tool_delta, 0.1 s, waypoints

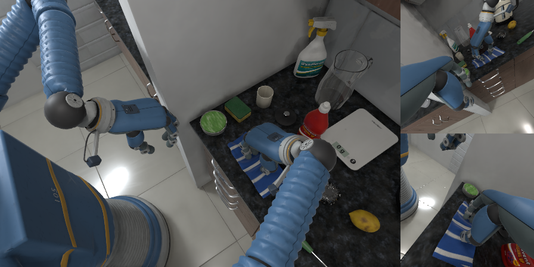R 120 839 343, 0 100 0, -52 0 86, 44, tips 26 40 197, 42 110 200, 11 110 199, -19 65 104. L -204 703 358, -1 100 0, -86 -1 -52, 36, tips 26 -43 198, 42 -105 200, 11 -106 199, -18 -65 107. Camera 865, -9 87 48, 99 10 0

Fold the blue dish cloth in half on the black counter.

R500500504501500500456t503534492i498479496m499481495r500501491 L500500500500500500499t500500500m500500501r500500500
